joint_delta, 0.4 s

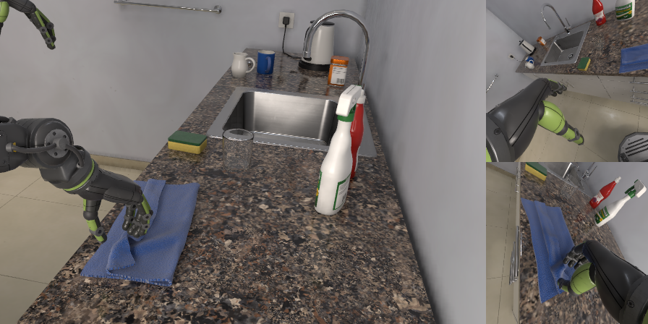R joints 37 105 -47 126 81 -41 24, 374 -399 65, -1 0 -100, 99 15 -1, 33, tips 15 23 124, 21 71 126, 4 71 125, -13 71 122, -28 74 110. L joints 127 31 -81 123 95 -98 92, 350 58 286, 0 0 -100, -100 0 0, 96, tips 15 12 123, 21 -106 124, 4 -106 125, -13 -107 122, -28 -104 102. Torso joints 422. Camera 189 -991 504, 54 71 -45, 81 -58 6

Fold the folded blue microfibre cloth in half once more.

R518350602390607359260532t500483500i500516500m500515500r500516500l500515499
